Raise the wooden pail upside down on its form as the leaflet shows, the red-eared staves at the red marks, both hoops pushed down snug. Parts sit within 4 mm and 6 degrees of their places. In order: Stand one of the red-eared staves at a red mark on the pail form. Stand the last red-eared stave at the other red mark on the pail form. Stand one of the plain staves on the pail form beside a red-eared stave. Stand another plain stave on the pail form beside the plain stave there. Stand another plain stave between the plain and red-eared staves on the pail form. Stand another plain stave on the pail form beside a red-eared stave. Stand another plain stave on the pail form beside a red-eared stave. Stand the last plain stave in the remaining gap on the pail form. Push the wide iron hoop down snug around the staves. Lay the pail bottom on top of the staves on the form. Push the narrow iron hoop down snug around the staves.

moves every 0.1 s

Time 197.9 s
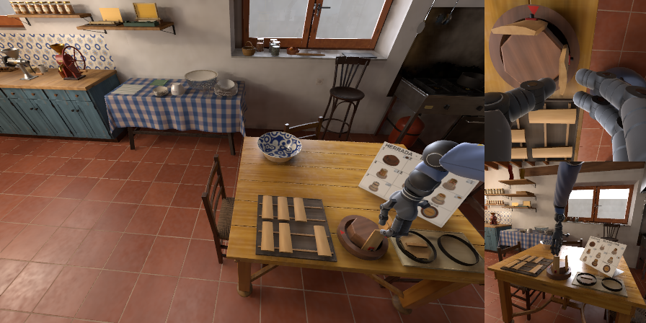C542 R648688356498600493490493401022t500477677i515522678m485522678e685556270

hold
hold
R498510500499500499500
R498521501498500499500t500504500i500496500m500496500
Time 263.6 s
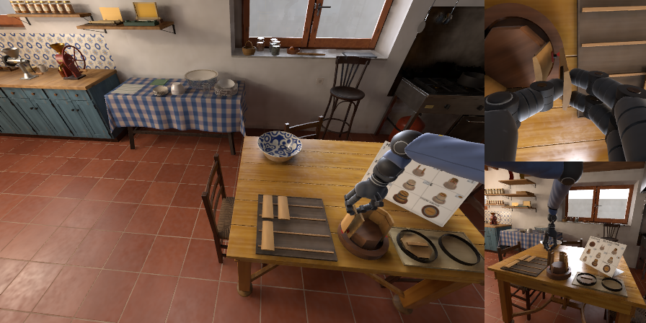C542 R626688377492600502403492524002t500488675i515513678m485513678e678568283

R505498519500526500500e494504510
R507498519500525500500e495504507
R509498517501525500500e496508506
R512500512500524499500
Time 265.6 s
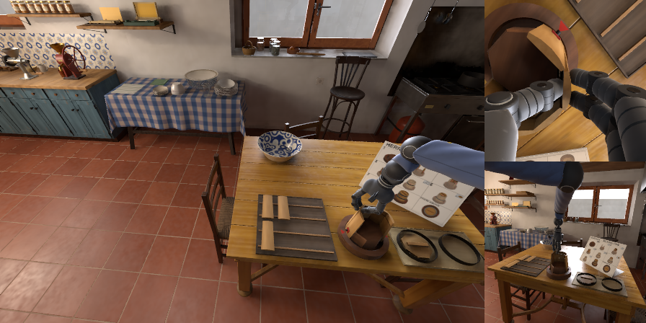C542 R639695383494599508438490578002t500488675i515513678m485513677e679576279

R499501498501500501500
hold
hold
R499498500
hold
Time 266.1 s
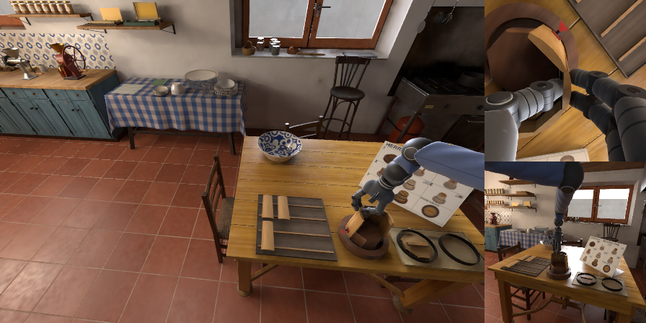C542 R639696383493599509438489578002t500488675i515513678m485513677e679576278

Rt500512495i500488495m500488495
Rt500504499i500496499m500496499
Rt500499500i500501500m500501500
Rt500498500i500502500m500502500
Rt500497499i500503499m500503499
Rt500497500i500504500m500504500
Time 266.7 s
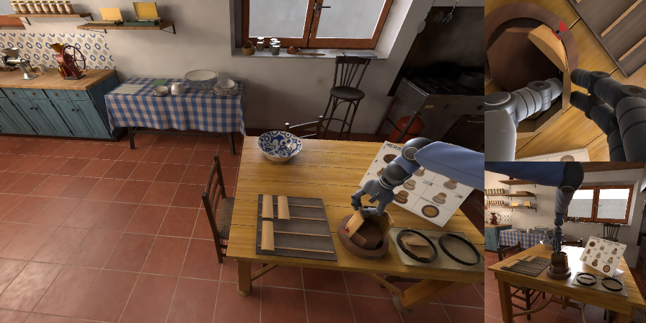C542 R639696383493599509438489578008t500485676i515516678m485516677e679576278

Rt500497500i500503500m500503500
Rt500497500
R498495499t500494500i500504500m500503500
R497480500t500486500i500512500m500512500e500490503
R492466502500498499500t500479500i500520500m500520500e500482504
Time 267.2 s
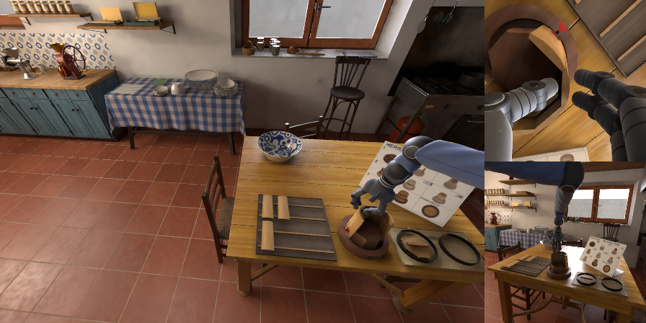C542 R639692383493599509438489578022t500477676i515522678m485521678e679574278

R473471508499492499500t500482500i500518500m500519500e491487518
R455488513498487499500i500512500e481496532
R448504518498486498500m500505500e474504540
R450518517498486498500e472510539
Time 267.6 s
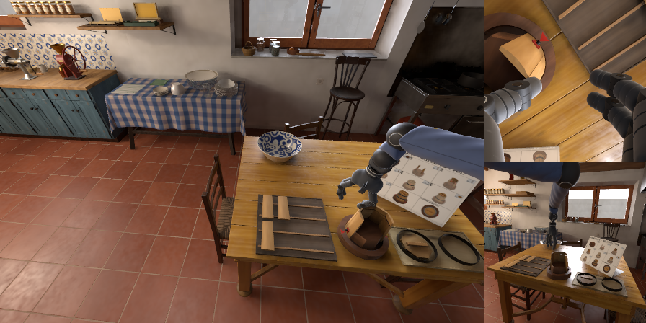C542 R623686389494600506426491567057t500460676i515539678m485540678e673571290

R454529515499487499500
R457533513499488499500
R456530512499488498500
R450525514500487498500
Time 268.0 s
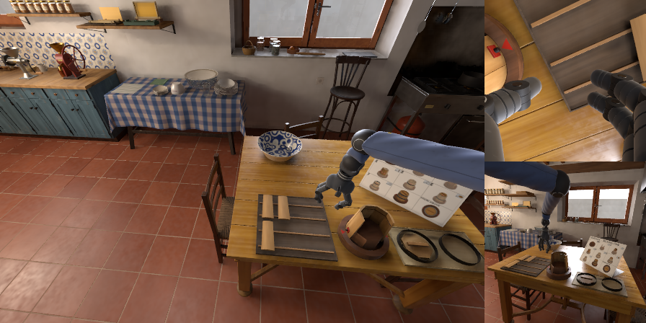C542 R604700395495600502414494551058t500459676i515540678m485540678e660578305

R448521517500486498500e461512535
R448520517500485498500e459510534
R448520516500485498500e457511533
R449520515500486498500e455513531
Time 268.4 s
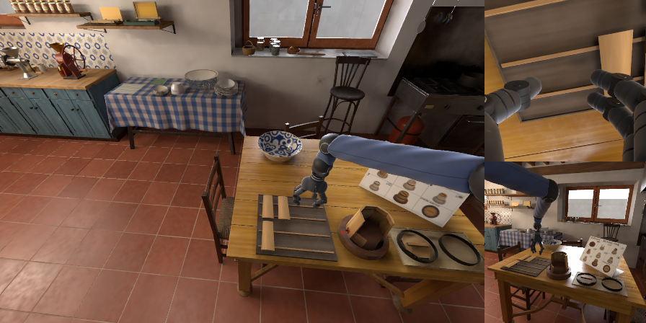C542 R582710403497600500405497530058t500459676i515540678m485540678e642583321

R452518515500487498500e455512528
R456517513500488498500
R465514509501490499500
R475509507501493499500
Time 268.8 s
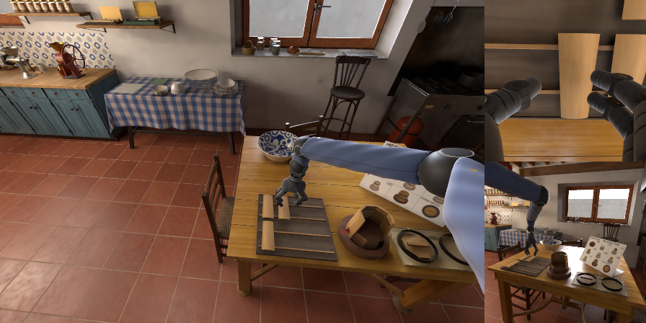C542 R563718408499600499401500512058t500459676i515540678m485540678e625587331

R487504503
R495501500
hold
hold
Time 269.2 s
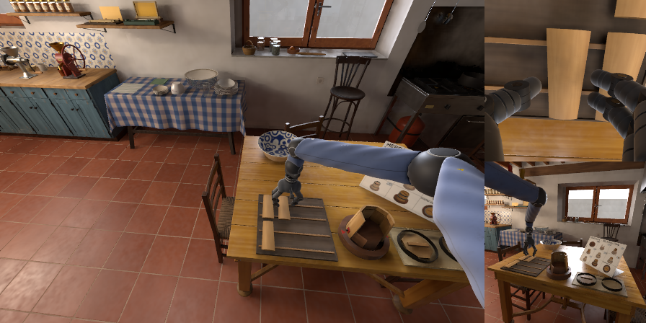C542 R560720410500600500400500510058t500459676i515540678m485540678e621588332

R499507500
R498515500
R498517500500499500500
R499514500
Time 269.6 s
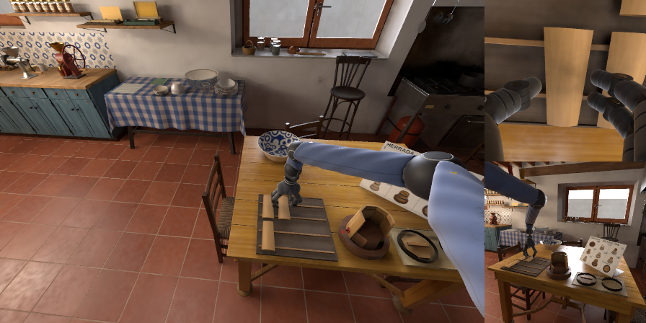C542 R560725410500600499400500509058t500459676i515540678m485540678e619592333

R500512499
R499509499
R499506499
R499505499
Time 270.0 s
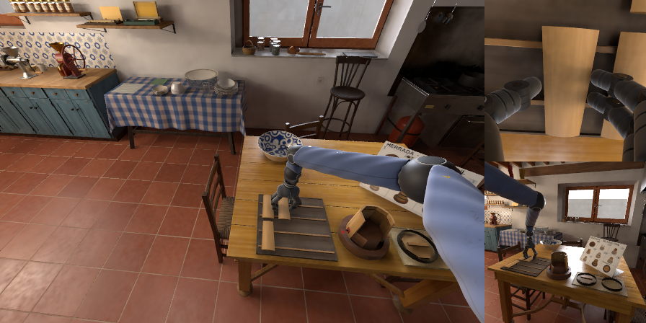C542 R560730410500600500400500509058t500459676i515540678m485540678e618595332

hold
hold
Rt500503500i500496500m500496500
Rt500504500i500495500
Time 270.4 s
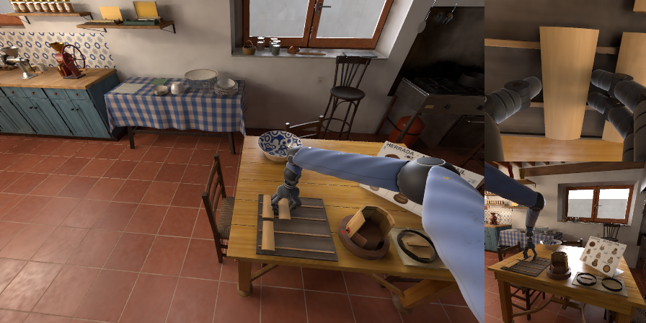C542 R560731410500600500400500509057t500460676i515540678m485539678e618595332

Rm500495500
Rt500501500i500499500m500499500
Rt500504500i500497500m500497500
Rt500508499i500495499m500495499
Rt500509499i500493499m500494499
Rt500510498i500492498m500493498
hold
Rm500492499
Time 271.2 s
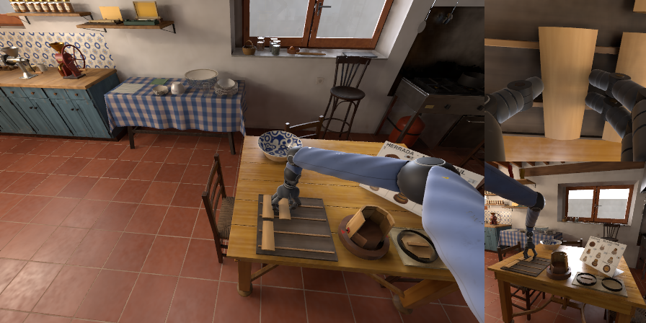C542 R560731410500600500400500509052t500462676i515537678m485537678e618595332

Rm500493499
R498497499
R498488499e500493502
R500477498501500500500e507485501
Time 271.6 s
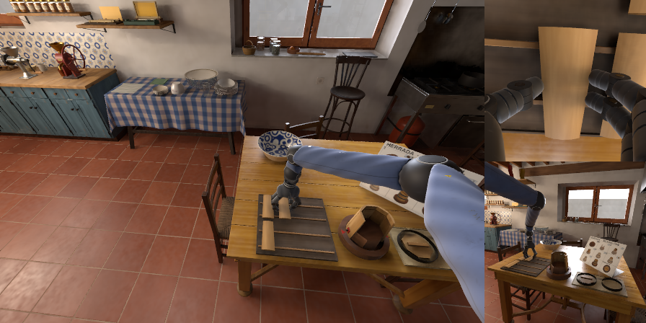C542 R560728410500600500400500509052t500462676i515537678m485537678e618594332

R505467492504500500500
R511464484507500499500
R519470474511500499500e550480474
R524479467514500499500e555481467
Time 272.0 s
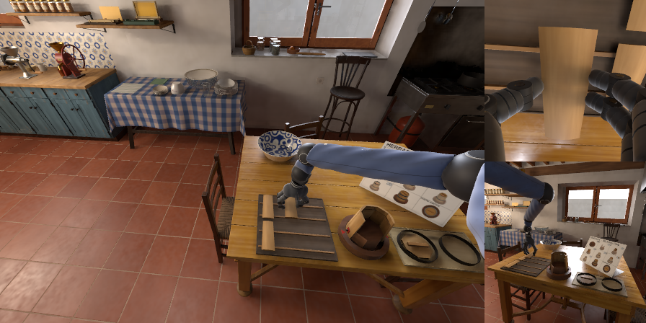C542 R567715401501599514400500509052t500462676i515537678m485537678e635584325

R526484463516500499500e555487461
R526484461518500499500e555493454
R528484459519500499500e555497447
R529487459519500499500
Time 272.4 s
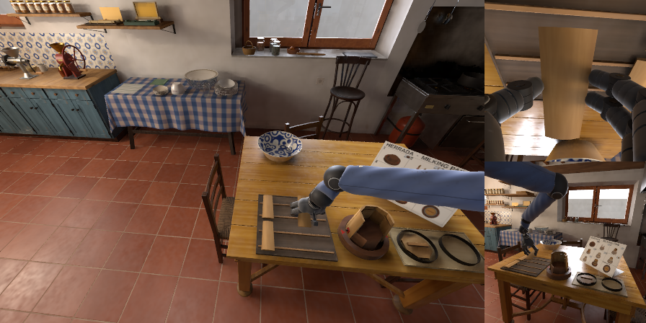C542 R579708385504591541400500509052t500462676i515537678m485537678e659579306

R528492460518500499500
R524496465516500498500
R520499470514500499500
R519500472514500499500e532521436
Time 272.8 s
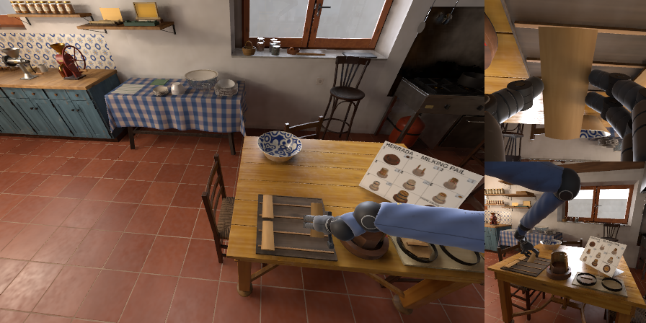C542 R589706371505579561400500510052t500462676i515537678m485537678e677584281

R519500474513500499500e528530430
R518501476512499499500e522531432
R516501478512499499500e515531437
R516500478513500499500e510530442
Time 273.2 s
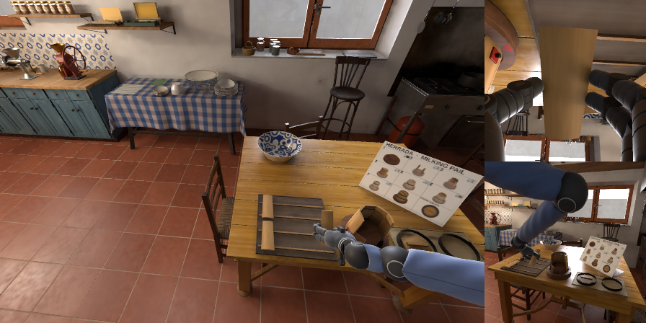C542 R597706361507569572400499510052t500462676i515537678m485536678e686596254

R517501478513500499500e506527448
R518502477513499498500
R519502476514499498500
R519501475515500498500
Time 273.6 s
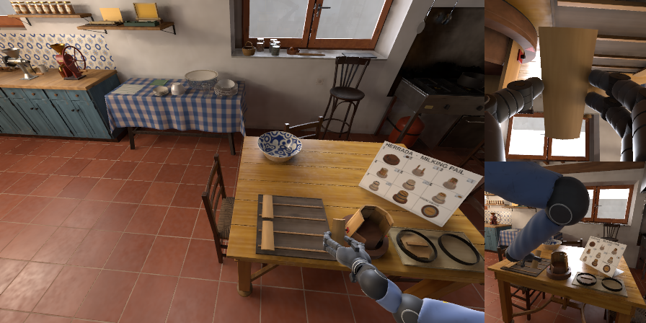C542 R605706351507555583400499509052t500462676i515537678m485536678e688605235

R526502473517500498500
R538502470520500497500e499515463
R548503474522500497500e499510468
R553504483521500497500e498509477
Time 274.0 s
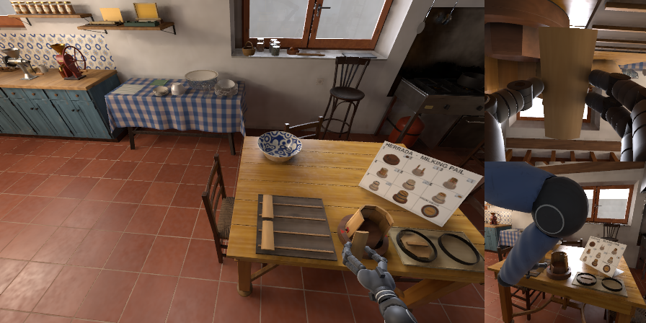C542 R623707340509531595400499509052t500462676i515537678m485536678e688610220

R553505496518500497500e497509488
R552507506516500498500e496511497
R542507515512500498500e494513506
R528506522508501498500e494512513
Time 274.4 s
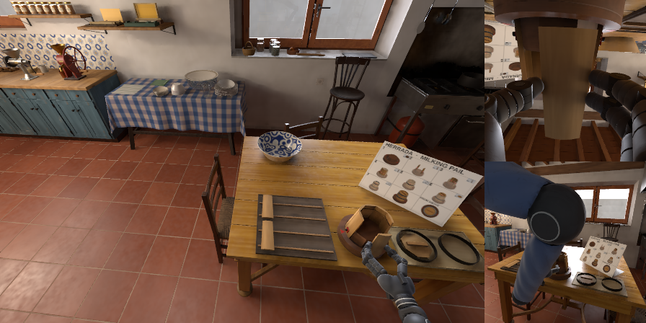C542 R644709344509510599400499509052t500462676i515537678m485536678e687613218

R515504524504501499500e494511516
R505503521
R500501513
R498500505
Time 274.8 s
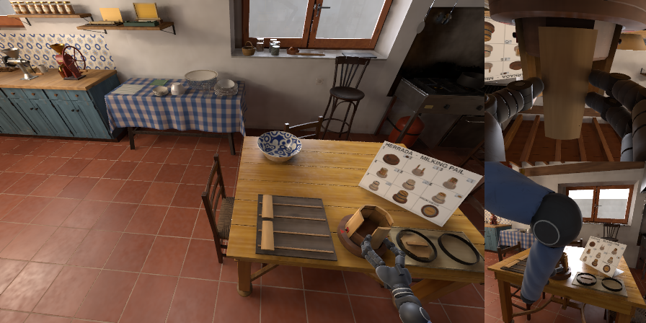C542 R647711352509508599400499509052t500462676i515537678m485536678e685616223

hold
hold
hold
R499499500
R498501501501500501500
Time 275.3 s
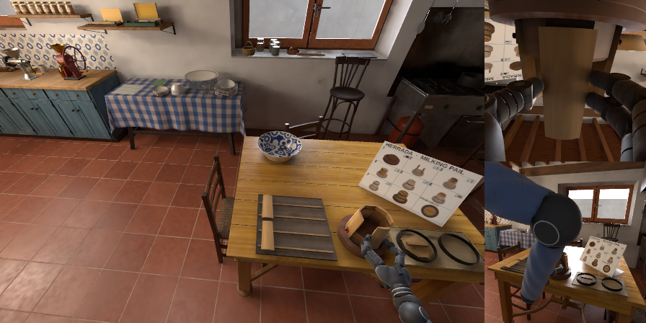C542 R647711352509508599400500509052t500462676i515537678m485536678e685616223

R498502501
R498503500
R498504500
R498504500
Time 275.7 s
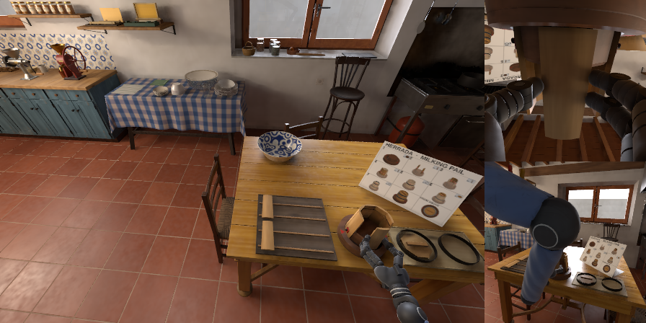C542 R647713352509507599400498509052t500462676i515537678m485536678e684619224

R498503500
R499502499
R499501499
hold
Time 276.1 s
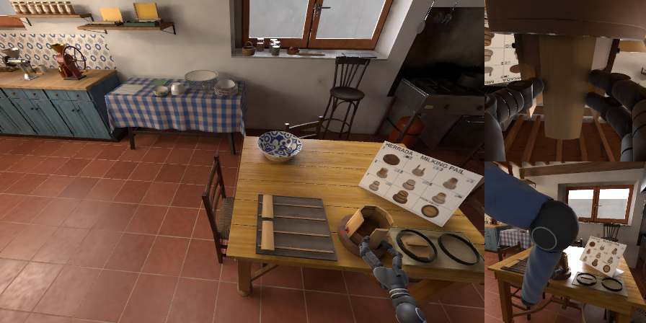C542 R647715352509507599400498509052t500462676i515537678m485536678e683620225

hold
Rt500509498i500494499m500494499
Rt500504499i500497500m500497500
Rt500499500i500501500m500501500
Rt500498500i500502500m500502500
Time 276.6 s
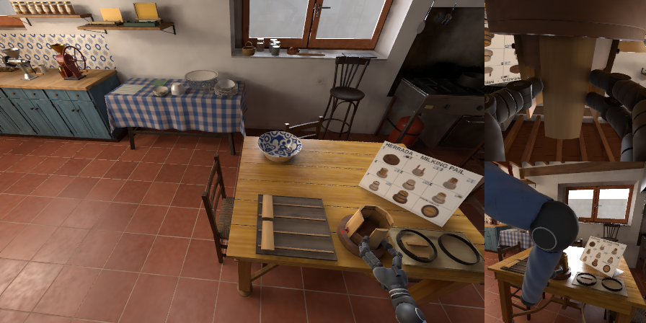C542 R647715352509508599400498509055t500461677i515538678m485538678e683620225

Rt500497500i500503500m500503500
R499499500t500497500i500503500m500503500
Ri500502500
Rm500502500
R498498499
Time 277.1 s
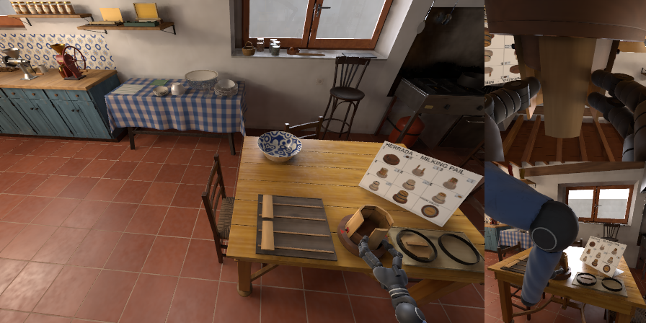C542 R647715353509507599400498509060t500458677i515541678m485541678e683620225

R498494488498499499500
R497487474496496497500e512477481
R498478475492492494500
R500471486489488491500e522447465
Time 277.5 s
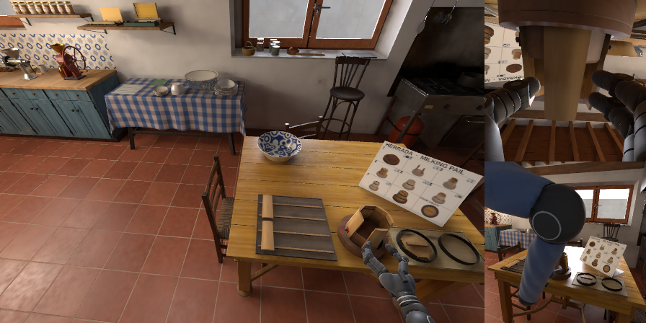C542 R646711345504514599400504504061t500457677i515541678m485541678e688610217

R500467494487486490500t500508500i500493500m500492500e519445456
R501466497486485490500t500512500i500488500m500488500e515444457
R501466498486485490500t500512500i500488500m500488500e511446463
R500468499485485490500t500512500i500488500m500488500
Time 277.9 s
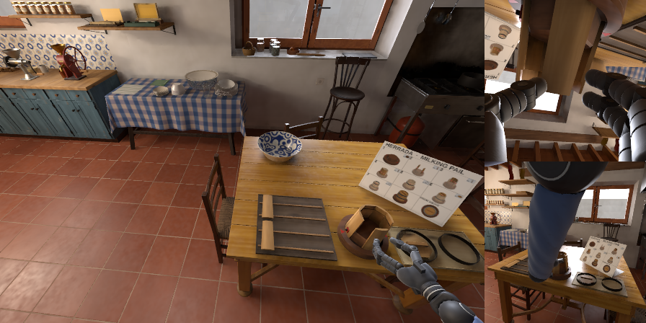C542 R646697343489533594403518482041t500468677i515531678m485531678e694587201

R500469500485485490500t500502500i500499500m500499500
R501473502484484489500t500501500i500499500m500499500
R501477504483483488500t500501500i500499500m500499500
R501484506483483488500t500505499i500496499m500496499
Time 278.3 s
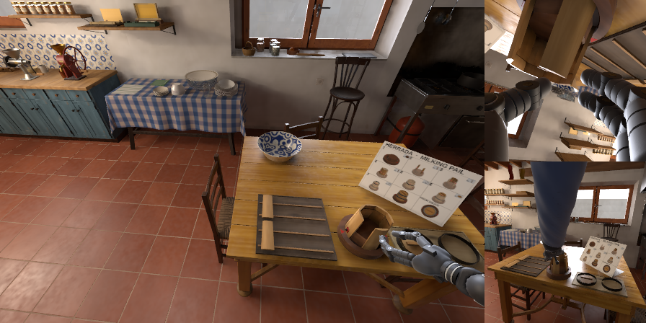C542 R646687344476556579414526456033t500472677i515528678m485528678e696573193

R501490509482483488500t500505500i500495500m500495500
R501495512482483487500i500495500m500495500
R500496512482483487500t500502500i500498500m500498500
R500497512482484487500e503485553
